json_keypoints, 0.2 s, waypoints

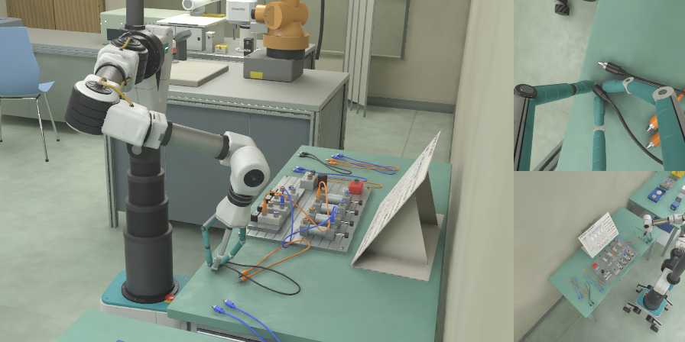R 349 -465 14, -31 13 -94, 87 -35 -34, 13, tips 0 -14 199, 10 6 200, -11 6 200. Base. Camera 688 -1800 787, -16 92 -36, 98 19 3
{"arm": {"points": [386.7, -480.4, 127.3, 334.8, -459.7, 19.8, 363.2, -471.2, 8.8], "thumb": [0.0, -14.1, 198.7], "index": [10.1, 5.6, 199.8], "middle": [-10.8, 6.0, 199.7]}, "base": [0.0, 0.0, 0.000]}

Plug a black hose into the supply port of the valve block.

{"arm": {"points": [384.3, -479.7, 127.8, 337.6, -461.0, 18.4, 355.0, -468.1, 11.6], "thumb": [0.0, -11.1, 198.7], "index": [5.2, 3.5, 197.8], "middle": [-5.8, 3.0, 197.7]}, "base": [0.0, -0.1, 0.000]}
